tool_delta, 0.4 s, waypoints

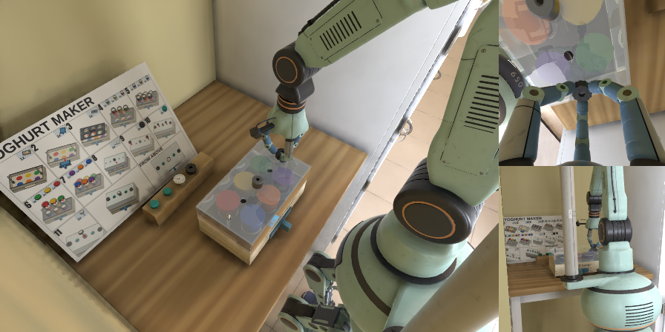R 104 560 502, 0 100 0, -10 0 100, 23, tips 0 -19 145, 17 9 145, -16 11 145. Base. Camera 1527, 3 78 63, 100 -4 0

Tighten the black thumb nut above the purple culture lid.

R499500498500501608486t500521489i472488482m524482483 B500500500
